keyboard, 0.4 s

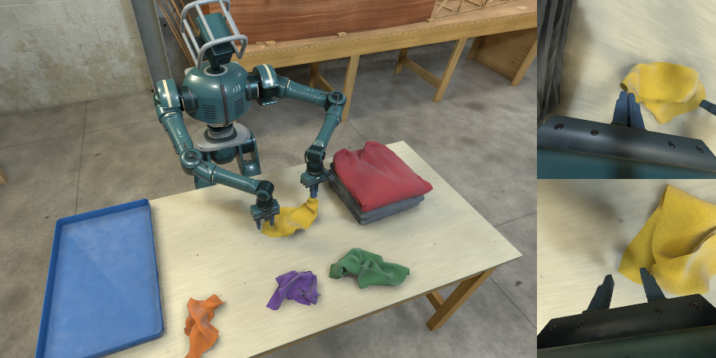R -13 1093 840, 0 100 0, 94 0 35, 46. L 196 1030 953, 4 99 -14, -88 -3 -48, 2. Base. Camera 1938, 0 70 71, 100 0 0

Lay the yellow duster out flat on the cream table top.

R> f8 z4 L> x2
